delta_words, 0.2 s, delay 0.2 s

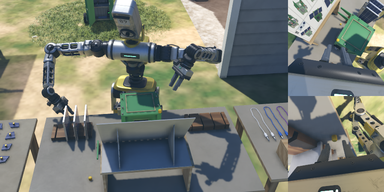R -473 1297 1501, 57 82 -9, 16 0 99, 40. L 150 926 1299, -45 86 -22, -43 0 90, 30. Base. Camera 1334, 0 61 80, 100 0 0

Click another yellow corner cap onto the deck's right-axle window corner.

R down 18 near 1 cw 1 L right 0 B500500500
